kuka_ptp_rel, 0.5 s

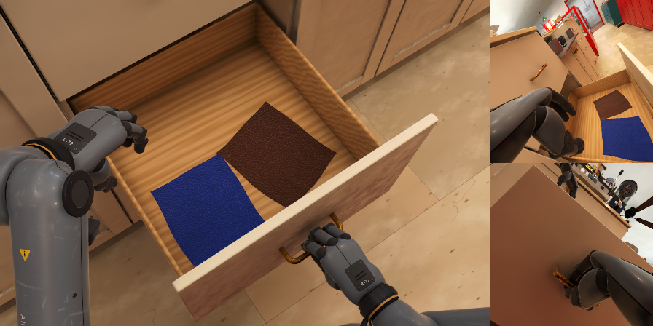R joints -17 34 -58 90 -97 -56 127, 354 -97 564, 65 0 -76, 76 0 65, 0, tips 17 43 121, 24 51 123, 6 50 122, -13 52 121. L joints 21 28 -15 113 58 -80 -24, 561 108 803, 7 -12 -99, -47 87 -14, 43, tips 17 -17 124, 26 -77 125, 6 -77 125, -15 -77 121. Torso joints 529. Camera 222 138 1464, 34 -23 -91, -56 -83 1

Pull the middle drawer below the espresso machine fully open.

R: PTP_REL {A1 -0.82, A2 0.62, A3 -0.12, A4 1.25, A5 -0.07, A6 -0.31, A7 -0.46}
R: GRIP(0.5)
R: SET_thumb({thumb_x -3.9, thumb_y -28.6, thumb_z 13.1})
R: SET_index({index_x 1.1, index_y 18.4, index_z 7.8})
R: SET_middle({middle_x 0.0, middle_y 8.5, middle_z 3.1})
R: SET_ring({ring_x -0.6, ring_y 8.5, ring_z 2.7})
L: PTP_REL {A1 0.04, A2 -0.02, A3 -0.01, A4 -0.10, A5 0.03, A6 0.01, A7 -0.05}
L: GRIP(43.3)
